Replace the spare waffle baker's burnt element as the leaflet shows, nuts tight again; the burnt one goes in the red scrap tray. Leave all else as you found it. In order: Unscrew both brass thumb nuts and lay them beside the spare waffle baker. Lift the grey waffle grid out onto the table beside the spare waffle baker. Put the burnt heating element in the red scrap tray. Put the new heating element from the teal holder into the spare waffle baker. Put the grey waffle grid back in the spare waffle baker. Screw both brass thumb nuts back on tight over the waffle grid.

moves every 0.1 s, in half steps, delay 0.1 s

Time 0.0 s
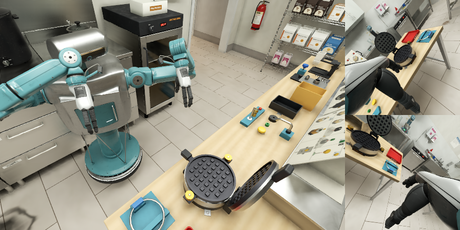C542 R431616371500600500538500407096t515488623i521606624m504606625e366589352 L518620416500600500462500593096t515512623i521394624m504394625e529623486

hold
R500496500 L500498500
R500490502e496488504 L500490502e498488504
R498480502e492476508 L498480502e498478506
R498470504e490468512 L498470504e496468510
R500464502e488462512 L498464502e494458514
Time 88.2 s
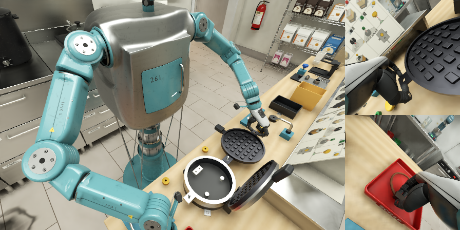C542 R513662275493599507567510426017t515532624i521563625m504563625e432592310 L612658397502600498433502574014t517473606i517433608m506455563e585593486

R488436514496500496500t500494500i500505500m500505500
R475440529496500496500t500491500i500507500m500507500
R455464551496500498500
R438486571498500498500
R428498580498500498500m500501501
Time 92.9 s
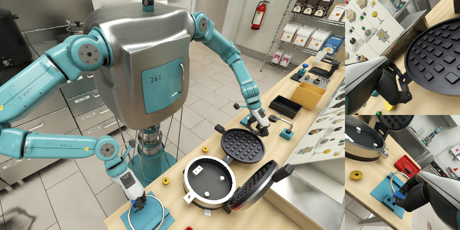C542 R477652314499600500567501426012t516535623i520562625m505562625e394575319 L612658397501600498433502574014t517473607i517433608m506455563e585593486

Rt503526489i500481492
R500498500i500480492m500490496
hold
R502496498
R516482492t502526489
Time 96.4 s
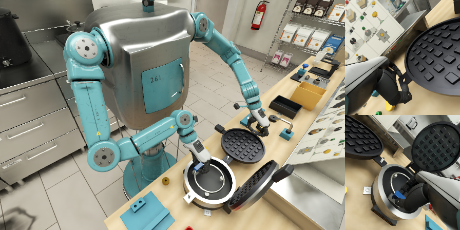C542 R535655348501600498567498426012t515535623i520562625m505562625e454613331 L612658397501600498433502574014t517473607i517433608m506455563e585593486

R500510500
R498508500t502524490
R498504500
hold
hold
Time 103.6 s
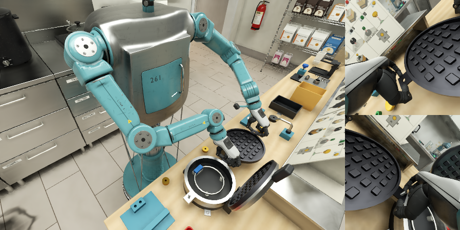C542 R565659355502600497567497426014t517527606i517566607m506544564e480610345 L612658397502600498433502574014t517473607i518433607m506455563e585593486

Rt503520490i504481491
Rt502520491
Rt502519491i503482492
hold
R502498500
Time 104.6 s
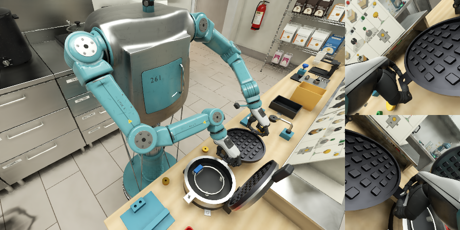C542 R566657355502600497567497426014t517526606i517566607m506545563e481608344 L612656397502600498433502574014t517473607i518433607m506455563e585592487

R498476500t502517492i503484492 L498476498
R498472500 L498472498
R500468500 L498470500
R500466500t502516493 L498468500t503484492i501513495
R500472500 L498474500
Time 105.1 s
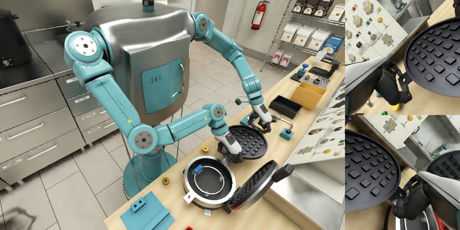C542 R565650355502600497567497426014t517526606i517567607m506545563e482607342 L612649397502600498432502574014t517474607i518434607m506455563e586589488

R500484500
L500494500
hold
hold
R486498486 L486498486e502506488
R469498471 L469498473e499518476
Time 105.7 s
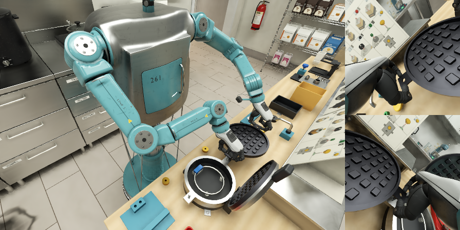C542 R565648354502600497567497426014t517526606i517566607m506545563e481607341 L611648396502600498433502574014t517474607i517433607m506455563e587589487

R451498455i503485493 L451498455e495536462
R441498447 L439498443e489548448
R435500444 L435498440e487550442
R433500442 L435498442e485546438
R433500444 L433500442e481544436
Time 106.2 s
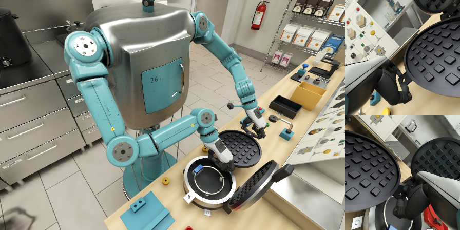C542 R549648340502600497567497426014t518526606i518567608m506545563e465608329 L596648382502600498433502574014t517474607i517433607m506455563e584601474

R435498442 L431500440e476542433
R433498442 L431500440e474538429
R433498440 L431498440e472534429
R433496438 L431496440e470530429
R435498440 L433498444e468526431
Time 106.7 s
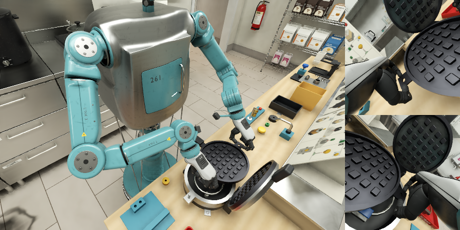C542 R531648324502600497567497426014t517526606i518567608m506545563e444604319 L577648366502600498433502574014t517474607i517433607m506455563e577610456

R443502449 L441502451e469520441
R455506463 L453506463e473514455
R476504481 L476504481
L492502494
R500498500
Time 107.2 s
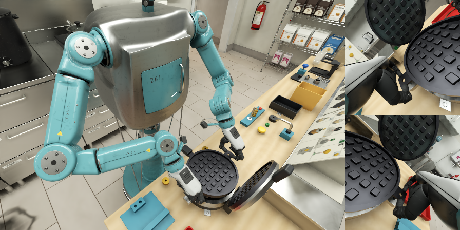C542 R522649315502600497567497426014t517526606i518567608m506545563e433601316 L568650358502600499433502574014t517474607i517433607m506455563e571614446

hold
hold
R502500500 L502498498
R502504500 L504502496
R500506500 L502504496
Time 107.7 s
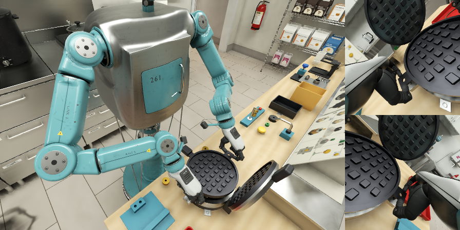C542 R522650315502600497567497426014t517526606i518567608m506545563e433601316 L568650357502600498433502574014t517474607i517433607m506455563e571614446

R500508502 L500506498
R500506500 L502504498
R502502498 L502502498
R500502500 L500500500
R498502504 L498502502
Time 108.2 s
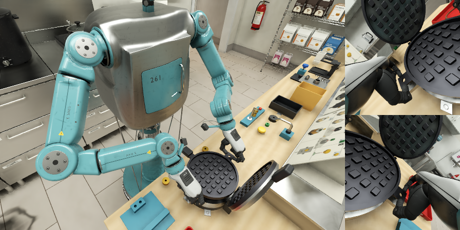C542 R522652315502600497567497426014t518526606i518567608m506545563e433601317 L568652357502600498433502574014t517474607i517433607m506455563e571614446

R498504502 L498504502
R500504500 L500506500
hold
R502500500
hold
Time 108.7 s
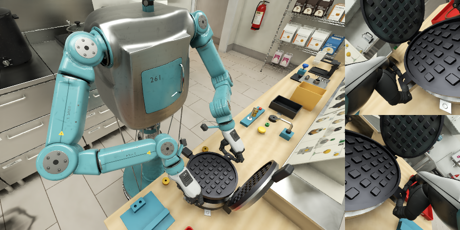C542 R522653315502600497567497426014t517526606i518567608m506545563e433602317 L568652357502600498433502574014t517474607i517433607m506455563e571614446

hold
R500506500 L502510500
R498514500 L502518500
R500518500 L502524500
R500514498 L502518498
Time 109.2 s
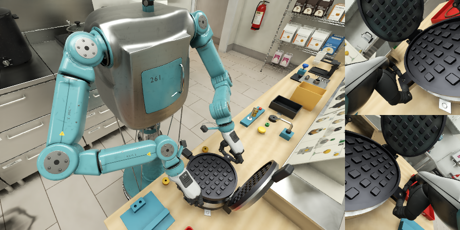C542 R522656315502600497567497426014t518526606i518567608m506545563e433603318 L568656357502600499433502574014t517474607i517434607m506455563e570615447

R500512500 L502512498
R502510500 L502508498
L502504498
Rt502515494
hold
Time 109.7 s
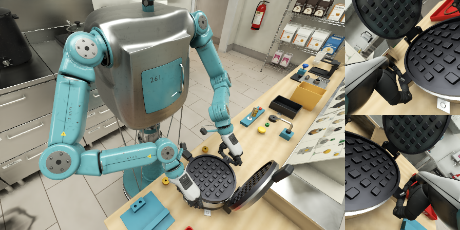C542 R522658315502600497567497426014t517527606i518567608m506545563e433603319 L568658357501600498433502574014t517473606i517433608m506455563e569615447

hold
R500500500t501508497i501492497 L502502498t501492497i501507498
R500502500t500500499i500499500 Lt501500500i500501500
Rt500499500i500501500 Lt500501500i500499500
Rt500498500i500501499 Lt500502500i500499500
Rt500498500i500501499 Lt500502500i500498500
Rt500497500i500502499 Lt500503500i500497500
Rt498491501i499509500m500499504 Lt498508501i499491500m500501504
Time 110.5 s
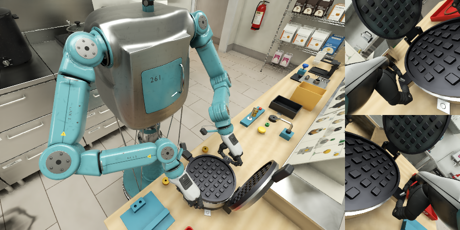C542 R522658315502600497567497426018t517524606i517569608m506545563e433603319 L568658357501600498433502574018t517476607i517431608m506455563e569615447

Rt498487504i498512503m500499507 L500500500t497514504i498489503m500502507
Rt498491503i498509503m500498507 Lt498511503m500502507
Rt499496502m500500506 Lt500504502m500500506
Rm500500505 Lm500499505
L500498500
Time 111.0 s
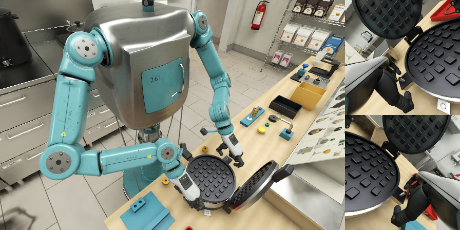C542 R522658315502600497567497426035t515512610i515581611m506543571e433603319 L568658357501600498433502574035t515489610i515420611m506457571e569615447

R500488500 L500488500
R500470500e502486486 L502468500
R500456500 L502454502
R500450500 L500448500
R500450498 L498450500
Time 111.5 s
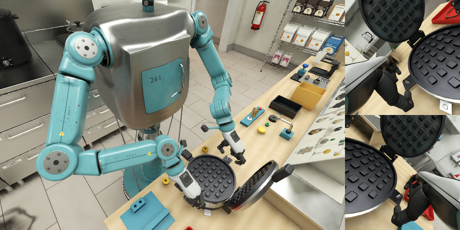C542 R522651315502600497567497426035t515512610i515581611m506543574e433600316 L569651357501600498433502574035t516488610i515420611m506456574e571614446

R500456498 L498456498e514488486
R500470500 L500470500
R500486500 L500486500
hold
hold
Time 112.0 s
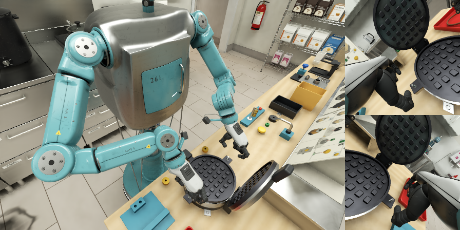C542 R522643315502600497567497426035t515512610i515581611m506543574e433599314 L568643357501600498433502574035t516488610i515420611m506456574e573612444

hold
Lt500500501i500499502m500500501
Lt501504507i500493508m499499512
Lt502512512i503484513m499490532
Lt501519512i504479511m498461547
Lt498519506i505485504m499441537
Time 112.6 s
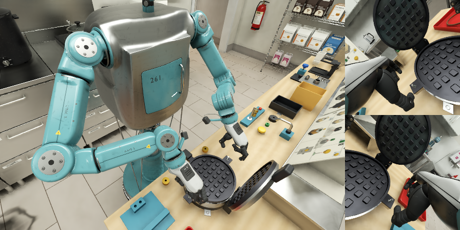C542 R522643315502600497567497426035t515512610i515581611m506543574e433599314 L568643357501600498433502574060t517499622i517402624m505446607e573612443

Lt501513501m499455518
Lt499506499i502497500m500474502
Lm500488499
Li501499500m500492500
Rt500500501i500501502m500500501
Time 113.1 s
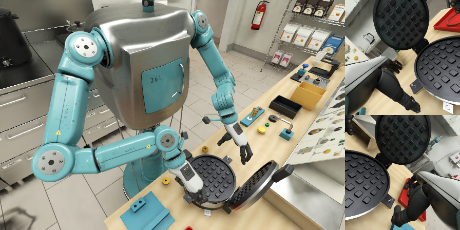C542 R522643315502600497567497426035t515512610i515581611m506543574e434599314 L568643357501600498433502574096t516512623i521394624m504395625e573612443

Rt501496507i500506509m500501512
Rt504488512i502515513m499510532
Rt499480512i504520510m498539546
Rt498481506i505516504m498560537
Rt498487501i504508501m499545518
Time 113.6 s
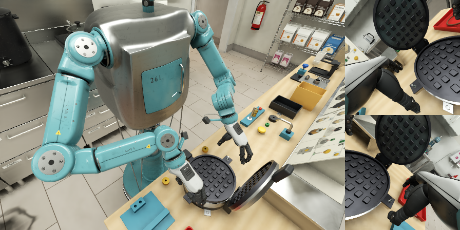C542 R522643315502600497567497426081t515493624i519603624m504576622e434599314 L568643357501600498433502574096t516512623i521396625m504393625e573612443

Ri503503500m500526502
Ri501501500m500512500
Rm500508500
R498500502500498500500t500503501i500497501m500495500 L500500502500502500500t499492501i500502500m500503500
R492498510500488500500t500508501i500492501m500488500 L492498508500512500500t499487501i500508500m500509500
